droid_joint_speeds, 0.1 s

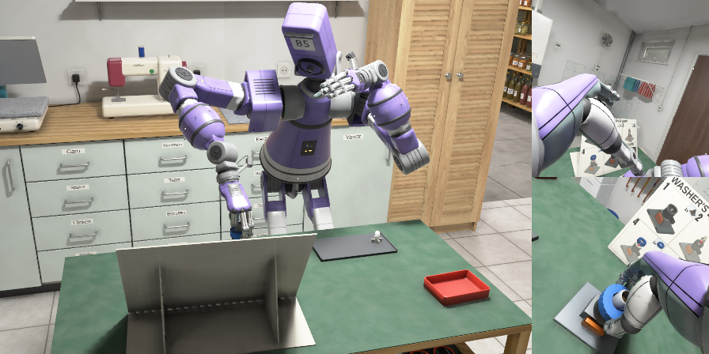R joints -10 117 15 112 -106 26 -139, 510 -327 920, 0 0 -100, 98 20 0, 58, tips 15 9 124, 23 82 125, 6 81 125, -10 42 56. L joints 93 11 -26 132 45 -82 82, 424 -88 1287, 9 -91 -41, -89 10 -44, 96, tips 15 12 123, 21 -106 124, 4 -106 125, -13 -107 122. Torso joints 401. Base. Camera 1861 -552 1650, -90 20 -38, 20 98 2

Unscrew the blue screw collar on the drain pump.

[0.00, 0.00, 0.00, 0.01, -0.01, 0.01, 0.01, 0.26, 0.000, -0.025, 0.000, 0.000, 0.037, 0.000, 0.000, 0.037, 0.000, 0.000, -0.005, 0.025, 0.00, 0.00, 0.01, 0.01, 0.00, 0.00, 0.00, 0.00, 0.000, 0.000, 0.000, 0.000, 0.000, 0.000, 0.000, 0.000, 0.000, 0.000, 0.000, 0.000, 0.000, 0.000, 0.000, 0.00]
